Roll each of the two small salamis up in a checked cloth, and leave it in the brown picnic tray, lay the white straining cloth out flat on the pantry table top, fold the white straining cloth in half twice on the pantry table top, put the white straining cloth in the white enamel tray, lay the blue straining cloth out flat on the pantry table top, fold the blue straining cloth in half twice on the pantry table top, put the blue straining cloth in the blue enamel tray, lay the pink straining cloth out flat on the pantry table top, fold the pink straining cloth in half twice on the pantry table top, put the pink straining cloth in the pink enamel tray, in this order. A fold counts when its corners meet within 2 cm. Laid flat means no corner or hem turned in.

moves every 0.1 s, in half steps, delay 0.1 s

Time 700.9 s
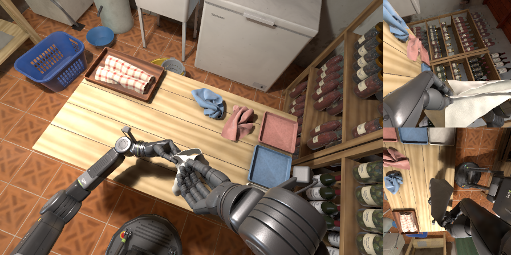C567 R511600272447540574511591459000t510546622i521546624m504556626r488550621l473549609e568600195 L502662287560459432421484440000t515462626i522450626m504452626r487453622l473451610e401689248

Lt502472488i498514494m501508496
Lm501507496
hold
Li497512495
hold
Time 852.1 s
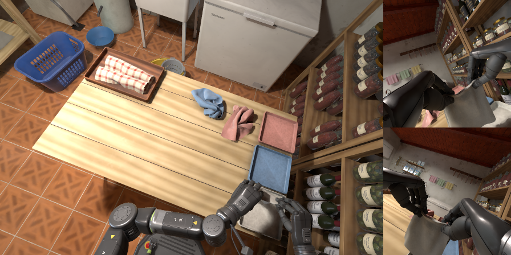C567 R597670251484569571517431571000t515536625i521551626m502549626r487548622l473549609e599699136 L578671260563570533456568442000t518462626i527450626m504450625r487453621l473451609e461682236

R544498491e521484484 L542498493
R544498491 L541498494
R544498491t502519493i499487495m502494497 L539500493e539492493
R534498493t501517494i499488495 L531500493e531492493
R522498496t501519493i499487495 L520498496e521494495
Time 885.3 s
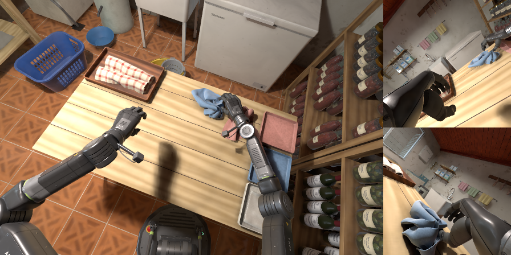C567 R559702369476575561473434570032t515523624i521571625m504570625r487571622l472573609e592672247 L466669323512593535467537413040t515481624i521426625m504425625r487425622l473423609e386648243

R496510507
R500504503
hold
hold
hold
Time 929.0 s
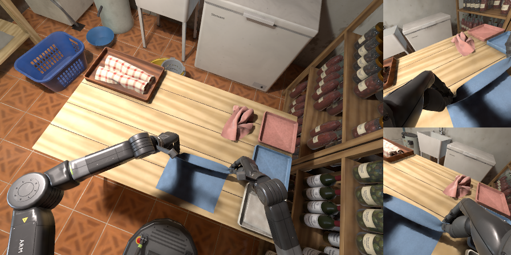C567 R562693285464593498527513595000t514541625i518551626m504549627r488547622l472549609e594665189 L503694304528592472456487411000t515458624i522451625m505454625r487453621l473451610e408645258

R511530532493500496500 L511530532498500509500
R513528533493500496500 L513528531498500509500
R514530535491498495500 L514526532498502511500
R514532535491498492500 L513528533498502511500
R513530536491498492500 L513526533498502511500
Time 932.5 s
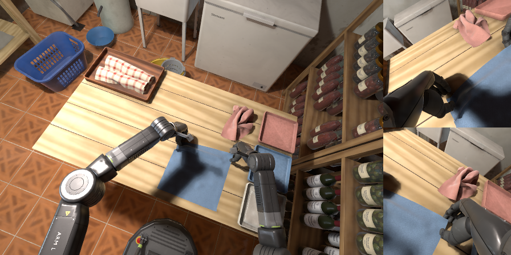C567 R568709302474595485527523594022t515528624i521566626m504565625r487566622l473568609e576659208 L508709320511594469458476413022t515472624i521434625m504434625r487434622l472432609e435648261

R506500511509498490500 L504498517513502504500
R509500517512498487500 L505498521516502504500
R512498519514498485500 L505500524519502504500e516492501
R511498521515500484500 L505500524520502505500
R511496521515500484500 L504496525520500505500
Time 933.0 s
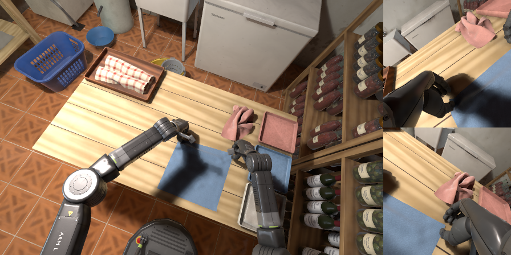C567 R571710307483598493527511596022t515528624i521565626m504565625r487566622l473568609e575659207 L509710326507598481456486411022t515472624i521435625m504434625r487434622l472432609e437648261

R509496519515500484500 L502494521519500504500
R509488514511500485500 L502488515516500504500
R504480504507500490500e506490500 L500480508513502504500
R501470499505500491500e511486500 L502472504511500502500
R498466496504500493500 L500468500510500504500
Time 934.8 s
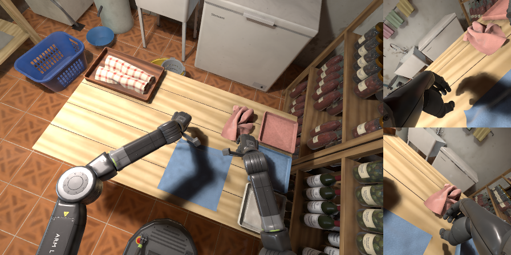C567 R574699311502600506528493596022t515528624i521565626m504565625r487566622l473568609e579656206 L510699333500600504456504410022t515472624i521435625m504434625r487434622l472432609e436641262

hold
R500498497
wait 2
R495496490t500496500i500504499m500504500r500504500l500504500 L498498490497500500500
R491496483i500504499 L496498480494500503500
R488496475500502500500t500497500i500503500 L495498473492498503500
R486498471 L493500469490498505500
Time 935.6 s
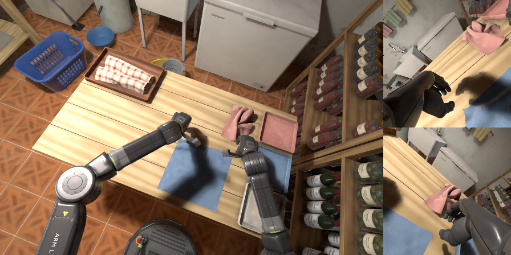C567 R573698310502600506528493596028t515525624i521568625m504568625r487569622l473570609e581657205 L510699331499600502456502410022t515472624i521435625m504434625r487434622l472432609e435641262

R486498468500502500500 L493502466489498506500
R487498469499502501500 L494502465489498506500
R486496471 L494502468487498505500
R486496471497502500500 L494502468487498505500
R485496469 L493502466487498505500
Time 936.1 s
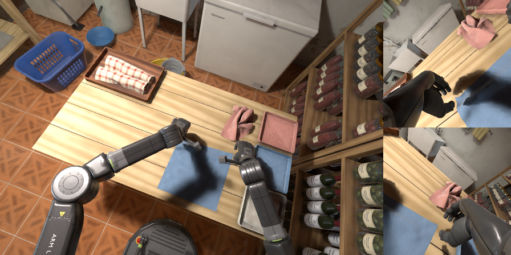C567 R569698303501600506529494595030t515525624i521569625m504569625r487570622l473571609e585660200 L508700323495600493458491410022t515472624i521435625m504434625r487434622l472432609e433640262

R485496469499502501500 L493502466489498506500e501492501
R485498469 L493502472492498503500
R485500469500502500500 L496502478494498503500
R483502471e511502488 L496504483
R483502471497502500500 L499504486
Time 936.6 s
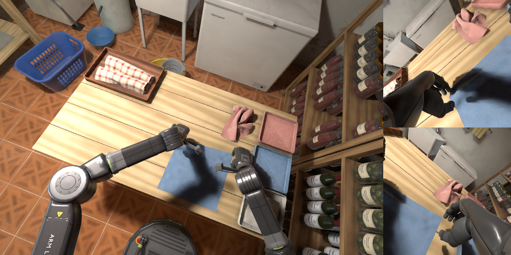C567 R566698295501600505531495595030t515525624i521569625m504569625r487570622l473571609e588662196 L507701316491598484460482410022t515472624i521435625m504434625r487434622l472432609e432639262

R482500470 L497506489
R482500467499502501500 L497506489
R483500468 L497506489
R485502469 L498504490
R485502469499502499500 L498504490
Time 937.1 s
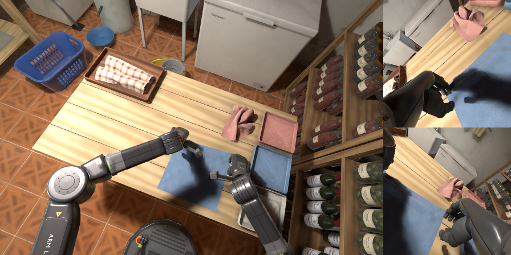C567 R561699288501600504533496594030t515525624i521569625m504569625r487570622l473571609e591664193 L506703313491598484460482410022t515472624i521435625m504434625r487434622l472432609e431640262

R483502468 L497504489
R482504467499502501500 L497504489
R483504468 L497506489
R485502469 L500506492
R485502469 L500506494
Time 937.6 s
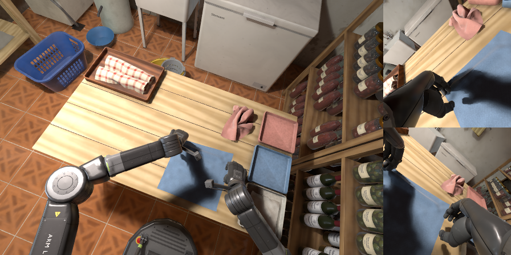C567 R557700280501600504534496594030t515525624i521569625m504569625r487570622l473571609e592666189 L506705311491598484461482410022t515472624i521435625m504434625r487434622l472432609e429641262

R485506467499502499500 L500506497
R483506468 L499506499
R483506471 L500506500
R483504471e507502490 L500504500
R483506468499502501500 L500506500
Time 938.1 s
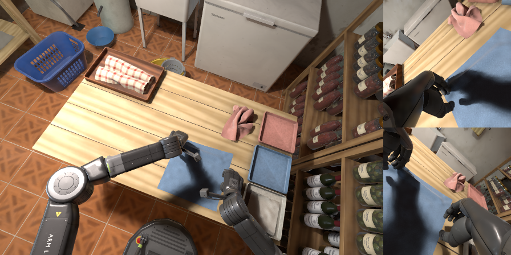C567 R553702272502600504535496594030t515525624i521569625m504569625r487570622l473571609e594669186 L506707310491598484461482410022t515472624i521435625m504434625r487434622l472432609e430642262

R486504468 L500506500
R483506468 L499506499
R483504471 L499506499
R485508469 L499506504
R486510471 L502504510
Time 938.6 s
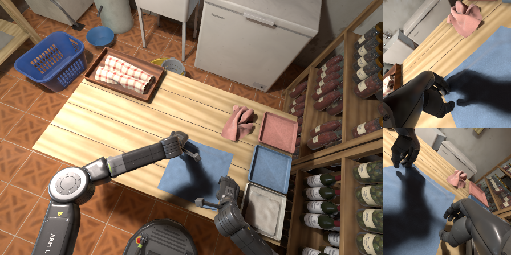C567 R549704265501600503536497593030t515525624i521569625m504569625r487570622l473571609e595670183 L506709311491598484460482410022t515472624i521435625m504434625r487434622l472432609e430643262

R489512476 L505494513
R492510482 L505484513
R495508487 L503472508
R497506492 L499468504500500500500
R497504497 L497474500
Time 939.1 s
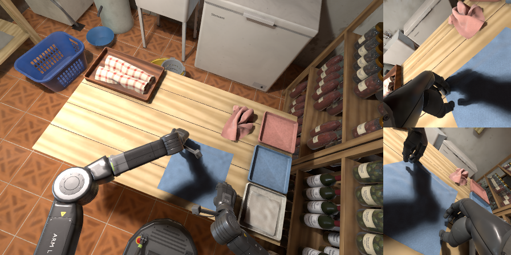C567 R547707260501600503536497593030t515525624i521569625m504569625r487570622l473571609e595672181 L507707314491598484460482410022t515472624i521435625m504434625r487434622l472432609e432643262

L499480499
R499500499 L499488499
hold
hold
hold
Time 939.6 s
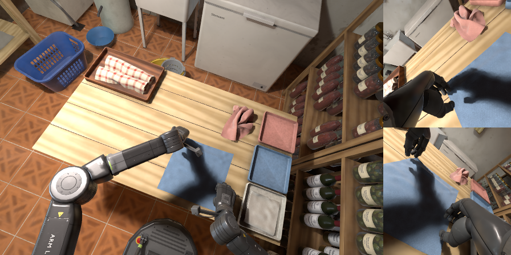C567 R547708259501600503536497593030t515525624i521569625m504569625r487570622l473571609e595673180 L507704314491598484460481410022t515472624i521435625m504434625r487434622l472432609e432641262

L501504499503500500500
L501508499506500497500
L501516501510500495500
L502518504511500494500e490506499
L503518506510500495500
L502512510508500497500
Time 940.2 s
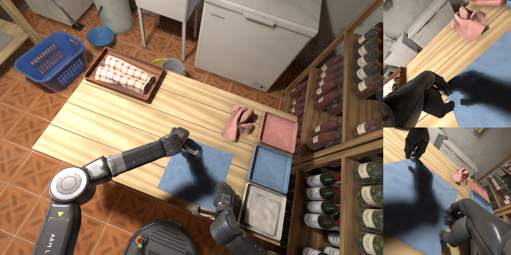C567 R547708259501600503536497593030t515525624i521569625m504569625r487570622l473571609e595673181 L507707315494599489460488409022t515472624i521435625m504434625r487434622l472432609e431642262

L502508515
L504506520
L504506520
L502504518
L500494511
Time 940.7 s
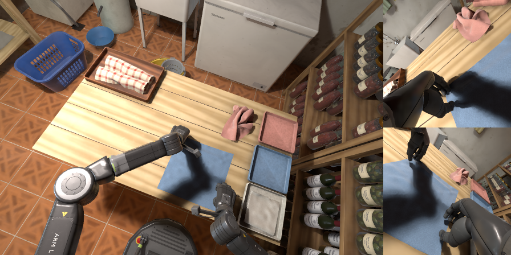C567 R547708259501600503536497593030t515525624i521569625m504569625r487570622l473571609e595673181 L508710319495600493460491409022t515472624i521435625m504434625r487434622l472432609e433644261

L502482504
L500474500
L499474499
L500480497
L500486497
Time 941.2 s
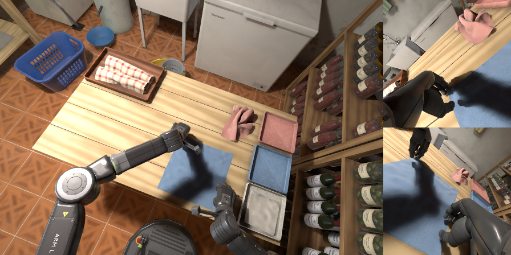C567 R547708259501600503536497593030t515525624i521569625m504569625r487570622l473571609e595673181 L509706321495600493460492409022t515472624i521435625m504434625r487434622l472432609e434643262

hold
hold
hold
L492492485504500498500t500504500i500496500m500496500r500496500l500496500
L486486468506500497500
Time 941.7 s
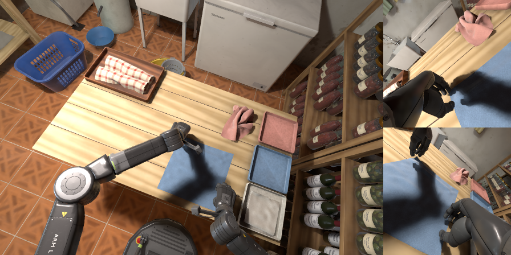C567 R547708259501600503536497593030t515525624i521569625m504569625r487570622l473571609e595673181 L509705321495600493460491409022t515472624i521435625m504434625r487434622l472432609e434642262

L480480451506498497500e450484501
L476478443507498495500e445482498
L476482437507498498500
L478492436504498498500
L478500436503498500500
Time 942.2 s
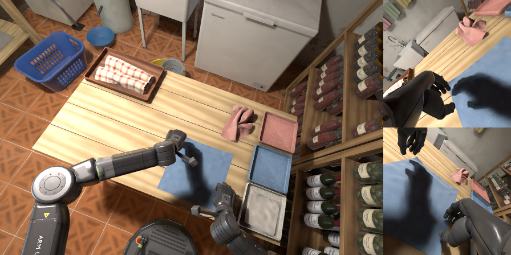C567 R547707259501600503536497593030t515525624i521569625m504569625r487570622l473571609e595673180 L505701312498600498460498408030t515476624i521431625m504430625r487430622l472429609e421639261

L476506437501498499500
L478506436501498499500
L478506436501498499500e473500494
L478506436
L478508436501498501500
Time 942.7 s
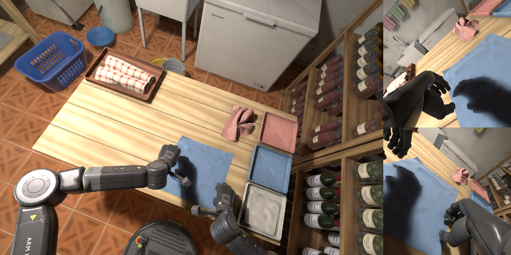C567 R547708259501600503536497593030t515525624i521569625m504569625r487570622l473571609e595673180 L499702294499600502463501407030t515476624i521431625m504430625r487430622l472429609e412640260

L478512439501498501500
L481516447501498499500
L487518467
L495520485
L498512496
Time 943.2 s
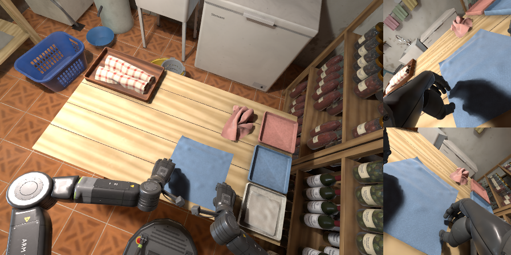C567 R547708259501600503536497593030t515525624i521569625m504569625r487570622l473571609e595673181 L494706281500600503464503407030t515476624i521431625m504430625r487430622l472429609e406643258

hold
hold
hold
L503496508499500501500
L506496517
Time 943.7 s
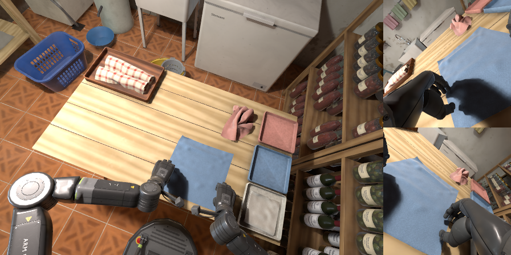C567 R547708259501600503536497593030t515525624i521569625m504569625r487570622l473571609e595673181 L494708280500600503464502407030t515476624i521431625m504430625r487430622l472429609e406644258

L512492525496502502500
L513490531496504502500e516484506
L514488535494504503500
L513490533
L513490533496502502500
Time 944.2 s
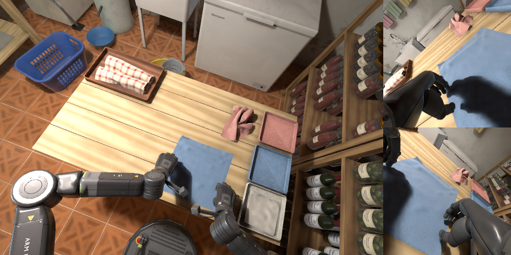C567 R547708260501600503536497593030t515525624i521569625m504569625r487570622l473571609e595673181 L497706288497600499462498408030t515476624i521431625m504430625r487430622l472429609e410641259

L513488533496502502500
L515488533494502503500
L514490532496502502500
L513494531496502502500
L511496532497502500500
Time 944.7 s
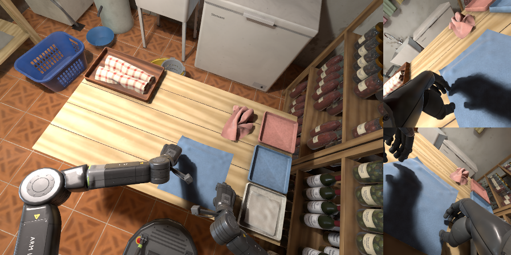C567 R547708259501600503536497593030t515525624i521569625m504569625r487570622l473571609e595673181 L500704297496600494460493408030t515476624i521431625m504430625r487430622l472429609e415640260

L514500532
L515502531
L515504531500500500500e528498505
L515504531
L514504532
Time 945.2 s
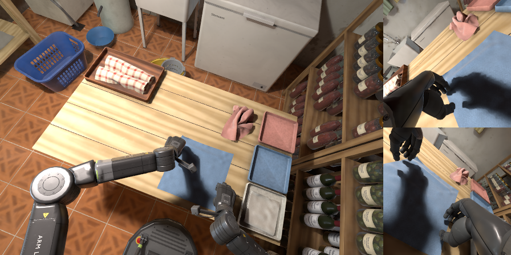C567 R547708259501600503536497593030t515525624i521569625m504569625r487570622l473571609e595673181 L504705305495600493460491409030t515476624i521431625m504430625r487430622l472429609e421640261

L515504531
L515504531
L515506531
L511514526
L505520524
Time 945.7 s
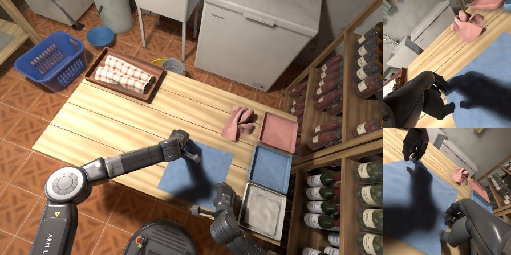C567 R547708259501600503536497593030t515525624i521569625m504569625r487570622l473571609e595673181 L508707314495600493459491409030t515476624i521431625m504430625r487430622l472429609e428642262

L502516527
L501508528
L502506521
L500508511
L500506503
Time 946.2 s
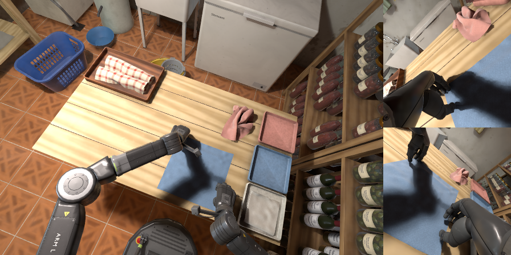C567 R547708259501600503536497593030t515525624i521569625m504569625r487570622l473571609e595673181 L509711320496600493459492409029t515476624i521432625m504431625r487430622l472429609e434645261

hold
Li500497501
Li500496501
Li500495501
L497496497
L499482499i500494501m500498501
L495470490i500495501
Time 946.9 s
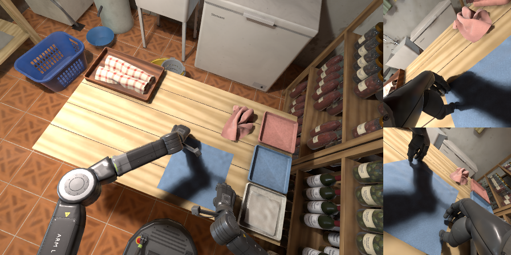C567 R547708259501600503536497593030t515525624i521569625m504569625r487570622l473571609e595673181 L509711320496600493460492409030t515476624i521431625m504431625r487430622l472429609e434645261

L491462475504500498500i500499500m500500501e468474503
L481468455507498498500i500502500m500501500
L475476444507498498500
L475484439506498497500i500502500
L476490440506498497500
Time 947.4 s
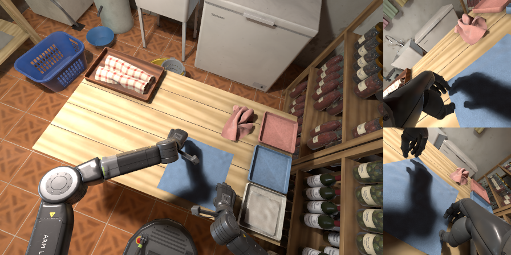C567 R547707259501600503536497593030t515525624i521569625m504569625r487570622l473571609e595673181 L506704312497600498460497408030t515476624i521430626m504431626r487430622l472429609e426640262

L478496439504498498500
L478500436501498499500e464496494
L476502434501498499500e467496494
L478504436
L479504437501498501500
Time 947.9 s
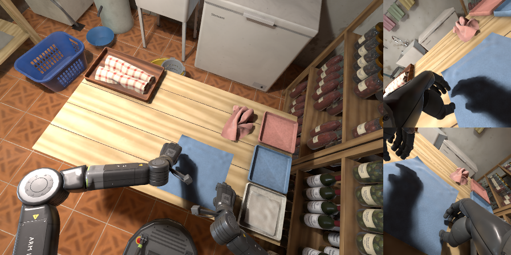C567 R547708259501600503536497593030t515525624i521569625m504569625r487570622l473571609e595673181 L500703296499600501462501407030t515476624i521430626m504431626r487430622l472429609e414640260

L479504437501498501500
L481506441501498499500
L482512443501498499500
L486516457e490508496
L492520476e499506499
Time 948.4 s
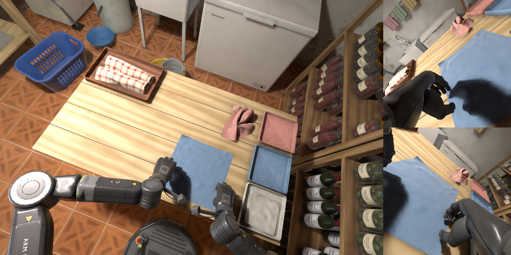C567 R547708259501600503536497593030t515525624i521569625m504569625r487570622l473571609e595673181 L495706281500600503464503407030t515476624i521430626m504431626r487430622l472429609e408642258

L498516493
L500510497
hold
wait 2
R500500497
R500504497 L500502500
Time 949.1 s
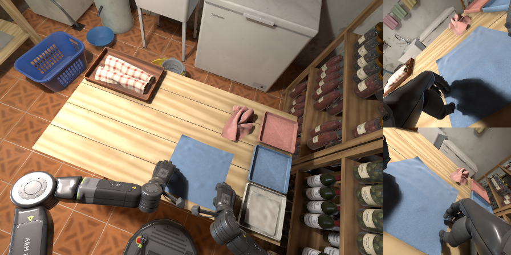C567 R547708259501600503536497593030t515525624i521569625m504569625r487570622l473571609e595673181 L494709280499600503464502407030t515476624i521430626m504431626r487430622l472429609e408644258

R500508497 L499504499
R500510497 L500506497
R501512499 L500506497
R500510500 L500508497
R499508499
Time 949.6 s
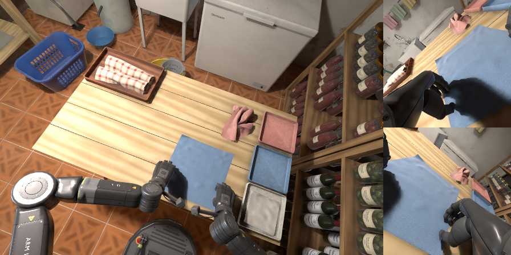C567 R547710259501600503536497593030t515525624i521569625m504569625r487570622l473571609e595674180 L494710280499600503464502407030t515476624i521430626m504431626r487430622l472429609e408644258

R499504499 L500502497
R500502497
hold
hold
R498500493 L497502492
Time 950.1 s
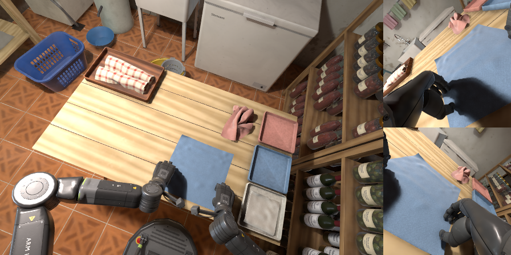C567 R547711259501600503535497593029t515525624i521569625m504569625r487570622l473571609e594675180 L494711280499600503464502407030t515475624i521430626m504431626r487430622l472429609e408645258

R494500486 L494502486
R492502479t500499501e505498494 L491500478
R490500472t500498501 L490500472
R490500469 L489500471t500503501
R489502471t500496501 L488500472m500500499
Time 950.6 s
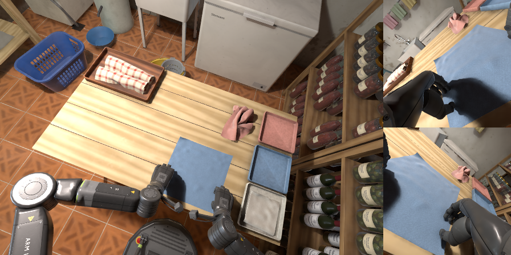C567 R545711255501600503536497593028t515526624i521569625m504569625r487570622l473571609e595674178 L493711276499600503464502407028t515474624i521430626m504431626r487430622l472429609e407645258

R490502472 L489500471t500503501
R489502471t500496500 L489502471t500503501
R489502471 L489502471e496498499
R490502472t500496500 L489502471
R491502478t500496501 L491502478
